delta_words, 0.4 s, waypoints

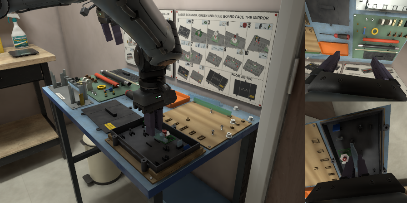R -8 337 552, 0 100 0, -78 0 -62, 14. L -164 150 956, 16 98 10, -53 0 85, 94. Base. Camera 385, -1 41 91, 100 3 0

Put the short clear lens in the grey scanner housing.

R down 10 close 4 L right 0
